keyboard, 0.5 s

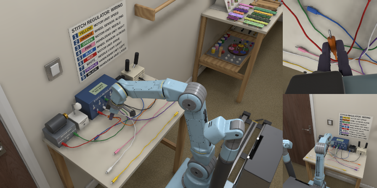R -158 972 897, -34 94 0, 6 2 100, 11. Base. Camera 1939, 0 67 74, 100 1 0

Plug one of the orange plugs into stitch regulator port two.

> a3 f7 w45 k1 e18 l5 x11
